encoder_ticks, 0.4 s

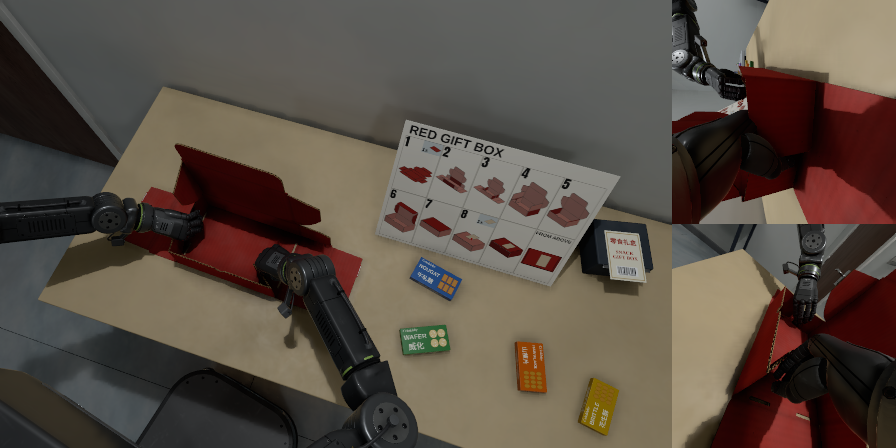R joints 56 33 -80 89 88 -45 -41, 477 -20 47, 1 8 -100, 10 99 8, 3, tips 13 31 104, 17 46 105, 3 47 105, -11 48 103, -23 49 91. L joints 42 61 -77 99 92 -17 -89, 497 214 23, 62 -2 -79, 3 100 0, 0, tips 11 -34 103, 17 -44 105, 4 -43 105, -10 -42 102, -24 -41 92. Torso joints 749. Base. Camera 286 -288 1027, 34 19 -92, 48 -88 0
2680,2422,1136,3059,3047,1534,1579,3,13,31,104,17,46,105,3,47,105,-11,48,103,-23,49,91,2526,2744,1173,3173,3100,1857,1032,0,11,-34,103,17,-44,105,4,-43,105,-10,-42,102,-24,-41,92,749,0,0,2048

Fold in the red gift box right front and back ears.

2681,2370,1136,3019,3099,1480,1466,4,12,31,105,17,48,106,3,47,105,-11,48,103,-23,49,91,2517,2735,1175,3158,3121,1857,1003,0,16,-62,88,16,-28,97,4,-35,101,-10,-40,101,-22,-39,91,749,0,0,2048
